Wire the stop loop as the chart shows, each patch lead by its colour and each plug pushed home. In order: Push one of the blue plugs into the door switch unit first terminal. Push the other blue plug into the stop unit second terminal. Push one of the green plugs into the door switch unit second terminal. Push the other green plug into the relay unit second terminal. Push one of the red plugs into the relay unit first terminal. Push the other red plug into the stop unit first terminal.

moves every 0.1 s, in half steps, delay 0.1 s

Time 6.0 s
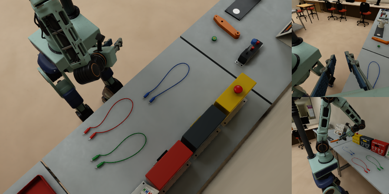C566 R462716405513555583598480498033e414618400

R474550487490436506500
R482548480490436503500
R487548473490436503500
R496548468492434502500
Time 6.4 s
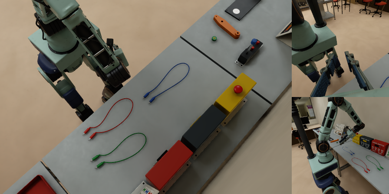C566 R456726403471561574587485546034e426624392

R504548461492434502500
R516548459492434502500
R525548459494434501500
R536550457493434499500
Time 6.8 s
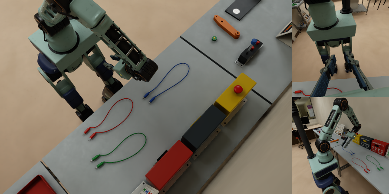C566 R457737394439563548555490583033e441633388

R547552457495432498500
R561552461496432500500
R571552467496434500500
R581554473495432498500
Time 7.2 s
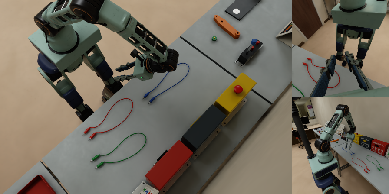C566 R467748385423564511508493599033e457645390

R592554480493432499500
R602556489493434499500
R605558499495436498500
R597560505495440498500
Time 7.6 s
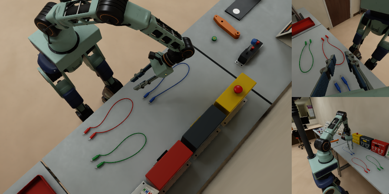C566 R487760381428563471460496591033e471658399

R586564507495448498500
R561568502496462497500
R535564497496474497500
R512552493499486498500
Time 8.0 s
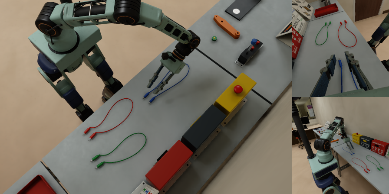C566 R505774382443561444429499571033e481671409

R499536494
R495518496
R496506497499500498500
R500500500
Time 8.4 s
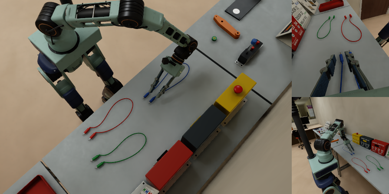C566 R506782380447561441425499566033e483677411

hold
R500500500
R498506497
R497512495
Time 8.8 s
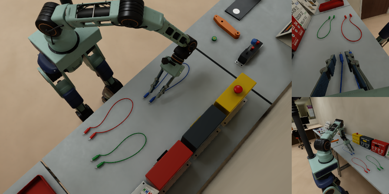C566 R506782380448561440425500566033e483677411

R496520493e500512488
R494526490502500499500
R492528491
R493524492
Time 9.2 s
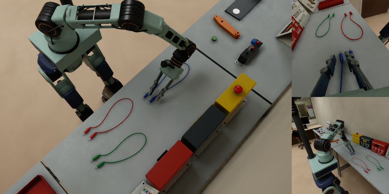C566 R505787378448561441425500566033e483679409

R496516493
R497510495
hold
hold
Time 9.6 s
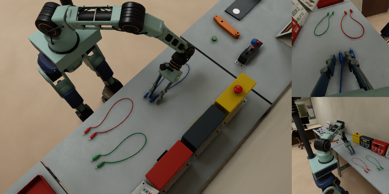C566 R504790377448561441425500566033e484681408

R500500500
hold
R500500500500500500466
hold
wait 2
